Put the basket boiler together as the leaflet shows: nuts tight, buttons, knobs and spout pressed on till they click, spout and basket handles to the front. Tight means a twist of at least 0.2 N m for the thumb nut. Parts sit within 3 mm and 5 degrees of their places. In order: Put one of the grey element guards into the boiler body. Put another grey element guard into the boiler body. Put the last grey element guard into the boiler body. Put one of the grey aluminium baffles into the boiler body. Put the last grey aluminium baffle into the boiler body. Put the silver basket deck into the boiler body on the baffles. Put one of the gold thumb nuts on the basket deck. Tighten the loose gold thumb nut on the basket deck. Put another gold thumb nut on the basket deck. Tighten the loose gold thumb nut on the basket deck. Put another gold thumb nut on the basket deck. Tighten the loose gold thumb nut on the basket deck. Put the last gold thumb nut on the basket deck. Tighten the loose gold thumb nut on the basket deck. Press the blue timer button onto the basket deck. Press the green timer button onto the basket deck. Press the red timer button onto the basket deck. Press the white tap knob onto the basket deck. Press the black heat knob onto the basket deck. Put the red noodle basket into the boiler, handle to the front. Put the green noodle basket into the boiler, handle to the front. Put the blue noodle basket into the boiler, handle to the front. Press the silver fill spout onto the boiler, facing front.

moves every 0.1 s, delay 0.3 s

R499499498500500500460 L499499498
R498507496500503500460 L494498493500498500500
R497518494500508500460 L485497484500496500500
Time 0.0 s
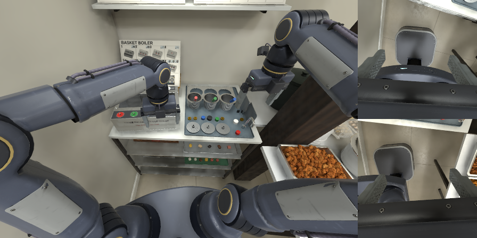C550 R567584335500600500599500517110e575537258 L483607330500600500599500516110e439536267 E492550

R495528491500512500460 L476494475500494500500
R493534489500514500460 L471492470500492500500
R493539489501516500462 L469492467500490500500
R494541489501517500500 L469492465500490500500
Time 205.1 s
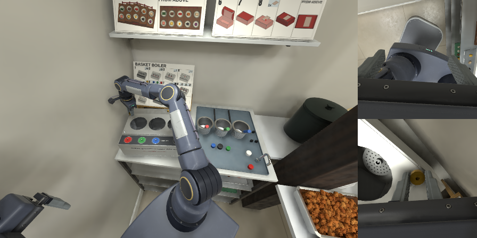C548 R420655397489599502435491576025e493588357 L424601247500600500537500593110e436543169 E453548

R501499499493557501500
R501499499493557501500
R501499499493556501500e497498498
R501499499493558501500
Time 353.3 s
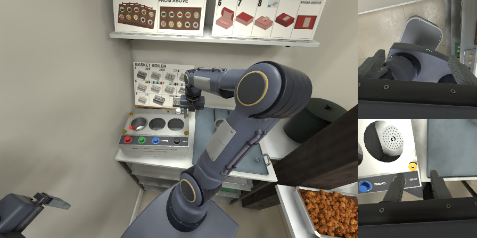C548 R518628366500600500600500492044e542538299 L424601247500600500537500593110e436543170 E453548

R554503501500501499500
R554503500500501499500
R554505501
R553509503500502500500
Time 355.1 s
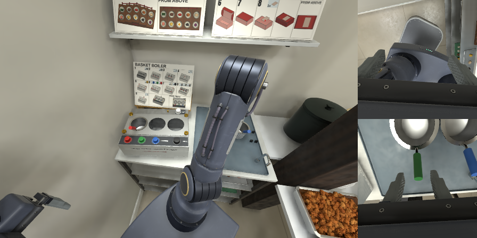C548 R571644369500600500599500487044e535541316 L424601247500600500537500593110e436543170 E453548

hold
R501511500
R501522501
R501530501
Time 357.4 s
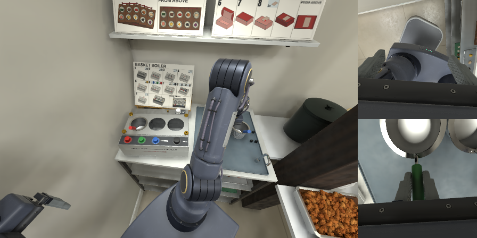C548 R572660370500600500599500488018e534548327 L424601247500600500537500593110e436543169 E453548

R486454498501499500500
R475455498501498500500
R466462499
R458468498500499500500
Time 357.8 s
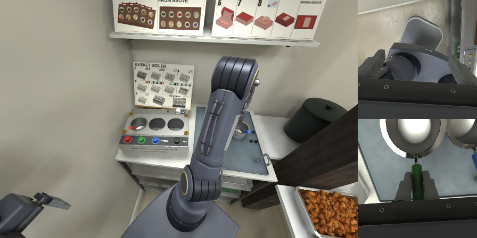C548 R570650369500600500599500487018e534543319 L424601247500600500537500593110e436543169 E453548

R454473497500499500500
R452477495500498501500
R451480494
R450482492501499501500
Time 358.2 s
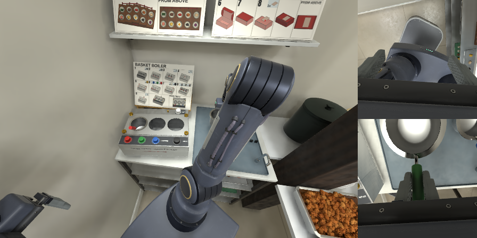C548 R557634369501600500599499489018e539538302 L424601247500600500537500593110e436543170 E453548

R451483492501499500500
R451483493500498500500
R449483494
R452484496501499501500
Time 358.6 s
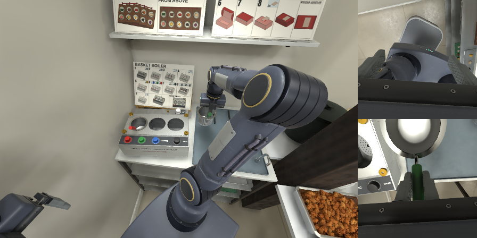C548 R536625366500600500600500491018e545538294 L424601247500600500537500593110e436543170 E453548

R452484498501499501500
R451483498
R450483497500498501500
R450483496
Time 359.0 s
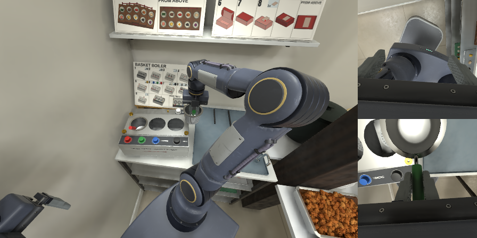C548 R516618363501600500600499493018e546538294 L424601247500600500537500593110e436543170 E453548

R451483495
R450484494501499500500
R449489493501498500500
R450499494
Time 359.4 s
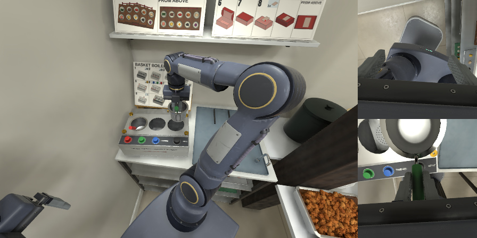C548 R495611362500600500600500495018e542538301 L424601247500600500537500593110e436543170 E453548

R455510495500498501500
R470523497
R486531498501499501500
R497532499501499500500
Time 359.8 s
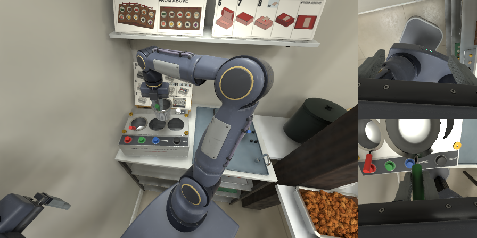C548 R476607359501600501600499496018e532538309 L424601247500600500537500593110e436543170 E453548

R502525500
R502514500
hold
hold
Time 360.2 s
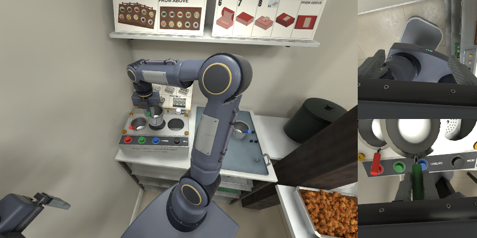C548 R465619358500600501600500499018e526539314 L424601247500600500537500593110e436543170 E453548

hold
hold
hold
R502499499
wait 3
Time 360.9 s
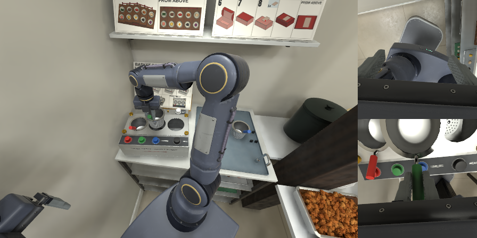C548 R465623358500600501600500499018e525539315 L424601247500600500537500593110e436543170 E453548

R501508500
R501519501
R501527502
R502529502
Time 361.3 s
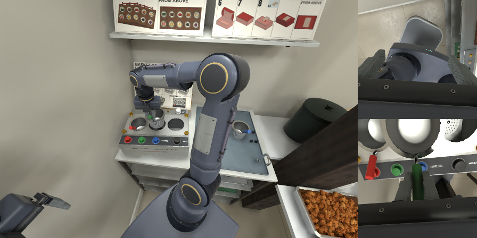C548 R465623358500600501600500499018e525539314 L424601247500600500537500593110e436543170 E453548

R501529500
R500527498
R499522498
R500516499
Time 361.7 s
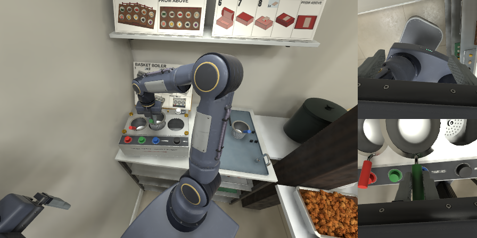C548 R465632359500600500600500499018e522541317 L424601247500600500537500593110e436543170 E453548

R501509500
hold
hold
R500498499501500500500
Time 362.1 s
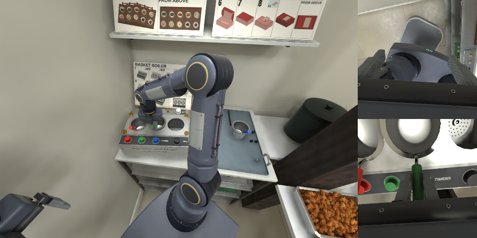C548 R465643359500600500600500499018e518542321 L424601247500600500537500593110e436543169 E453548

hold
hold
R501499499
R501501499
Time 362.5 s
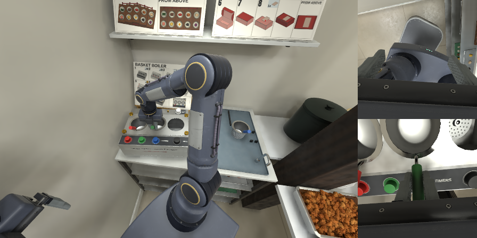C548 R465645359500600501600500499018e518542321 L424601247500600500537500593110e436543169 E453548

R501503499
R501504499
R501503500
hold
R501499499
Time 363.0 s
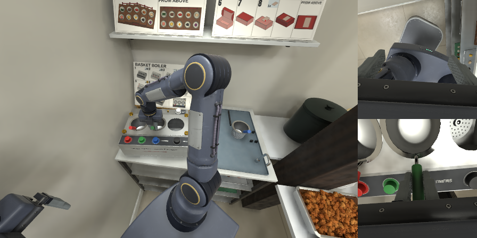C548 R465646359500600501600500499018e518543321 L424601247500600500537500593110e436543170 E453548

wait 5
R501499499500500500526
hold
hold
hold
hold
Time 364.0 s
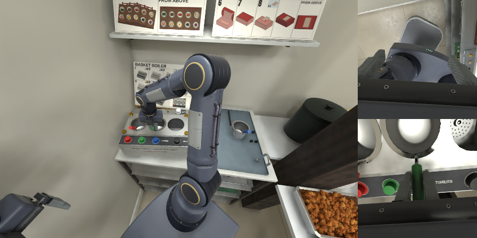C548 R465647359500600501600500499018e517543322 L424601247500600500537500593110e436543170 E453548

hold
hold
hold
R500485498
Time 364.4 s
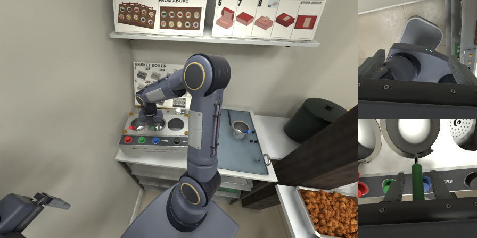C548 R465646359500600501600500499044e517543322 L424601247500600500537500593110e436543170 E453548

R501469497
R507459498
R515460499500501500500
R530469499
R545482498499501500500
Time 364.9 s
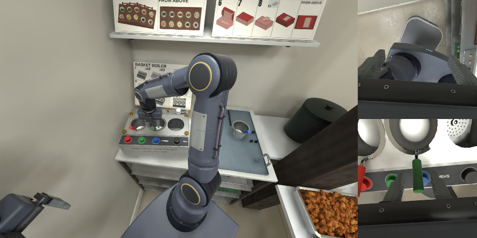C548 R465638358500600501600500499044e520541319 L424601247500600500537500593110e436543170 E453548

R554491499499501500500
R556496501500501500500
R556499502500501500500
R555501503500501499500
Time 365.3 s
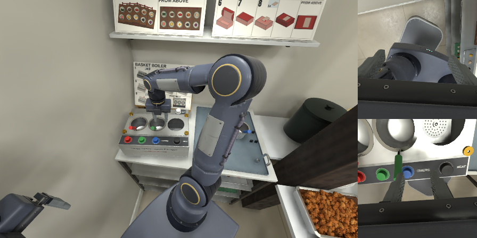C548 R480627359500600501600500497044e531539311 L424601247500600500537500593110e436543170 E453548

R555503503500501499500
R554504503500501499500
R555503502500502500500
R554501502
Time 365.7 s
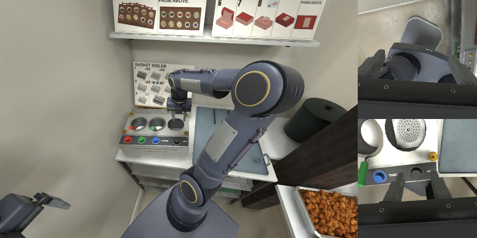C548 R503627361500600501600500496044e541538301 L424601247500600500537500593110e436543170 E453548

R554500502
R555499503500501499500
R557500502
R557502501500501499500
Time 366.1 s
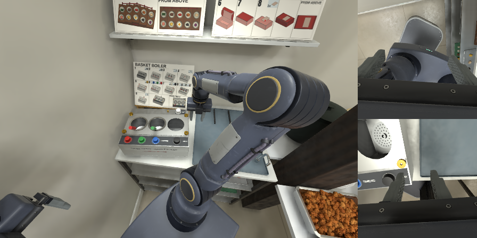C548 R523628362499600501600501494044e545538294 L424601247500600500537500593110e436543170 E453548

R554503501500501499500
R553503502500502500500
R551503503
R551504502500501499500
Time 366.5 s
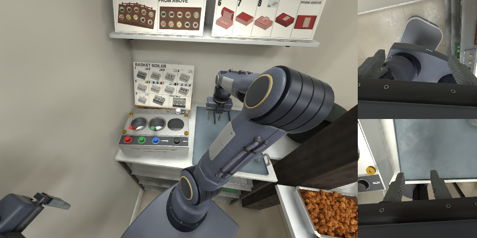C548 R549629364500600500600500493044e544537292 L424601247500600500537500593110e436543170 E453548

R551504500
R553504499500501499500
R554505499
R554508500500501500500
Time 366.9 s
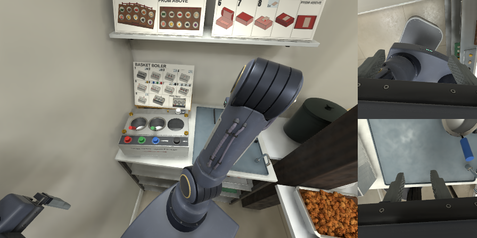C548 R571631365500600500600500491044e540538301 L424601247500600500537500593110e436543170 E453548

R546514501
R538521501500501499500
R522525500
R508524499
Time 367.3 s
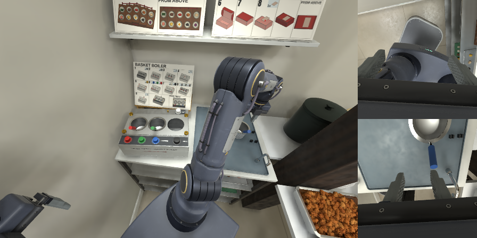C548 R594634365499600500599501489044e536543320 L424601247500600500537500593110e436543169 E453548

R500514498
R498504498501500500500
R499499499
hold
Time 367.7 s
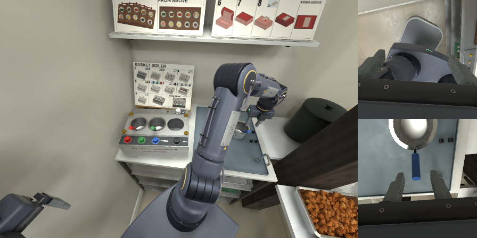C548 R602644366500600499599500489044e540552331 L424601247500600500537500593110e435543169 E453548

R500501499
R499510499
R499521500
R499528501
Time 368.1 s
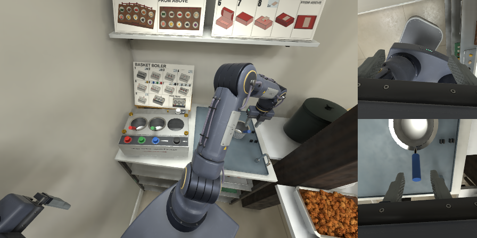C548 R602644366500600500599500489044e540552332 L424601247500600500537500593110e435543170 E453548

R498531501
R499526500
R499518499
R500509498
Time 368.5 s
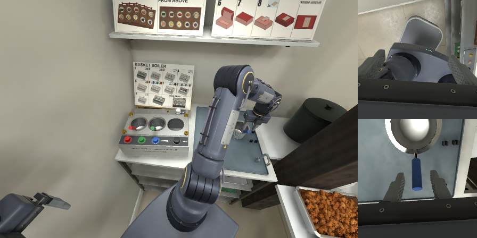C548 R601654366500600500599500489044e541555335 L424601247500600500537500593110e435543170 E453548

R500503498500501500500
hold
R499499500500500500460
R499499500500500500460
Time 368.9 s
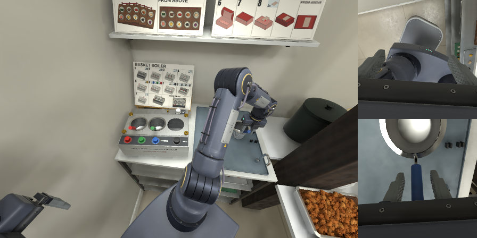C548 R601661366500600500599500489044e542559338 L424601247500600500537500593110e435543169 E453548

R499499499500500500460
hold
R500499499500500500465
hold
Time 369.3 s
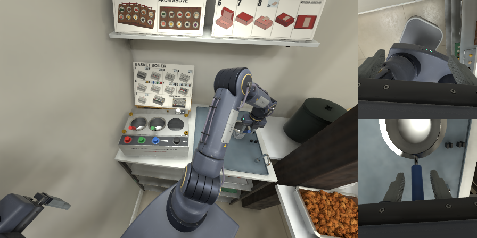C548 R601661366500600500599500488042e543559338 L424601247500600500537500593110e435543169 E453548

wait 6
R499499499
hold
hold
hold
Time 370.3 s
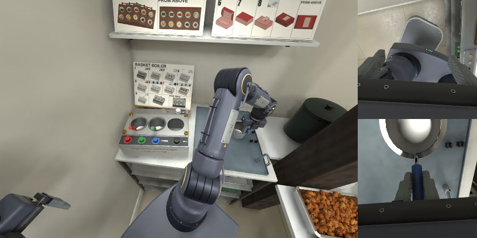C548 R601661366499600500599500488018e543559338 L424601247500600500537500593110e435543170 E453548

R495484498500499500500
R489470497
R477464497501499500500
R465466498501498500500
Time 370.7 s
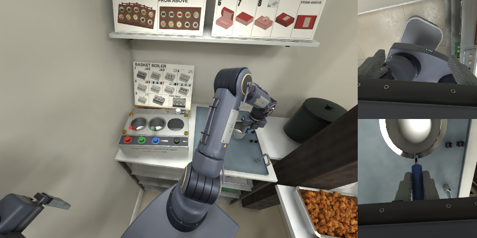C548 R601660366500600499599500488018e542559338 L424601247500600500537500593110e435543169 E453548

R456470497
R451474495
R449478495501499500500
R447479497
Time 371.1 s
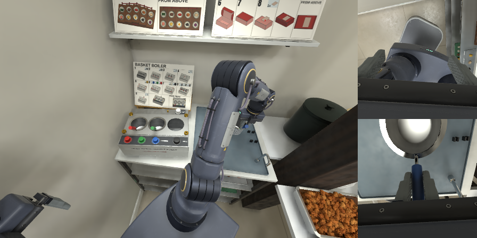C548 R590646365500600500600500490018e537549328 L424601247500600500537500593110e435543169 E453548

R449480497500498501500
R451480497
R450481497
R447481498501499501500
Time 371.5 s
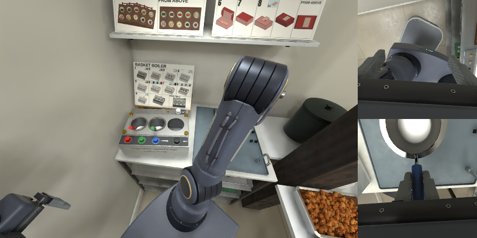C548 R568637363501600500600499491018e538538306 L424601247500600500537500593110e436543170 E453548

R447481498501498501500
R446481498
R448481498500499501500
R447479498500498501500
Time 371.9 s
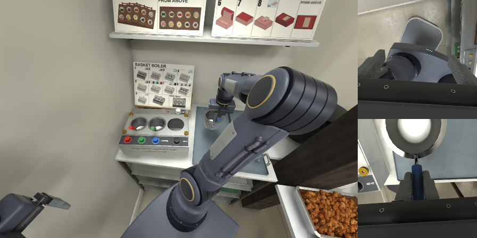C548 R547630362500600500600500493018e546538292 L424601247500600500537500593110e436543170 E453548

R448480497
R448482496
R448485497501499500500
R447488497501498500500
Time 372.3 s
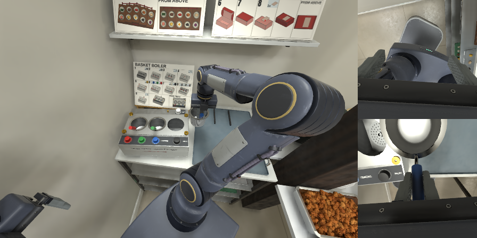C548 R527622361500600500600500495018e548538290 L424601247500600500537500593110e436543170 E453548

R451496497500498501500
R459505497500498501500
R475515498
R491520499
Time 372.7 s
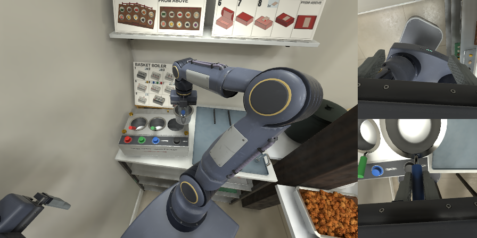C548 R503616359501600500600499497018e546538295 L424601247500600500537500593110e436543170 E453548

R500514499
hold
hold
hold
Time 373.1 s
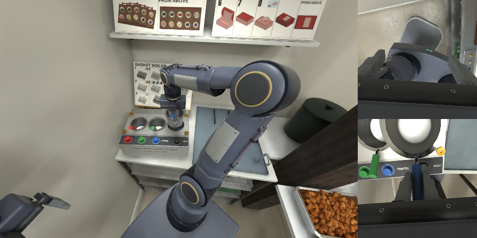C548 R494623358500600500600500499018e541538301 L424601247500600500537500593110e436543170 E453548

hold
R500499500
R500504500
R501514499
R502523499
R501528498
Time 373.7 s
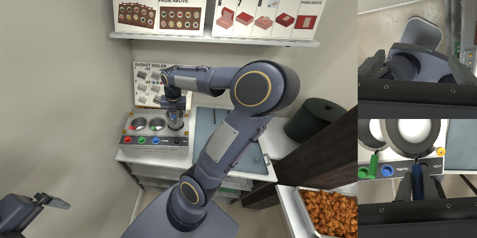C548 R494623358500600500600500499018e541538302 L424601247500600500537500593110e436543170 E453548

R501530498
R500529499
R500525500
R501521500
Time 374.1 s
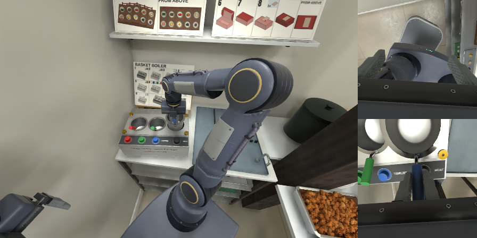C548 R494632358500600500600500499018e538538304 L424601247500600500537500593110e436543170 E453548

R501514500
hold
hold
hold
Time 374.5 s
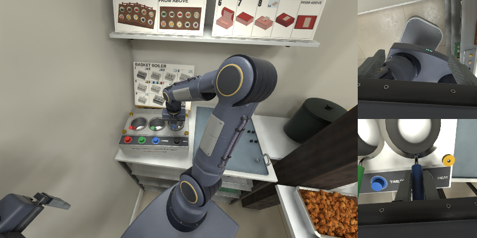C548 R494642358500600500600500499018e534539309 L424601247500600500537500593110e436543170 E453548

hold
R500499500
R500501500
R501503499
R501503499
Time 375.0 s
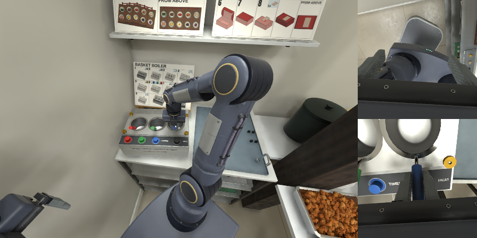C548 R494645358500600500600500499018e533539310 L424601247500600500537500593110e436543170 E453548

R501503499
hold
hold
hold
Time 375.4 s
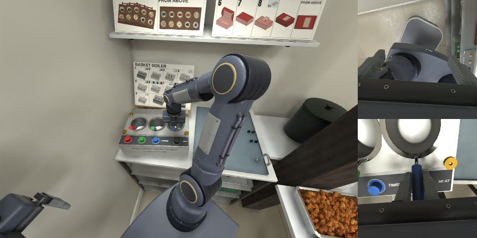C548 R494647358500600500600500499018e533539311 L424601247500600500537500593110e436543170 E453548

hold
hold
R501499499
hold
hold
R501499499500500500526
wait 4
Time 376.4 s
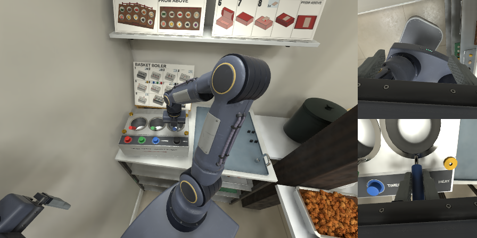C548 R494647358500600500600500499018e532539311 L424601247500600500537500593110e436543170 E453548

hold
R500500500
hold
hold
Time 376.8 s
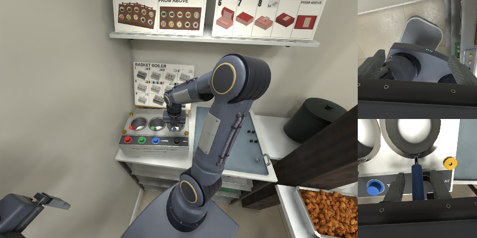C548 R494647358500600500600500499044e533539311 L424601247500600500537500593110e436543170 E453548

hold
R501484498
R503469498
R507457497501500500500
R514454495501501500494
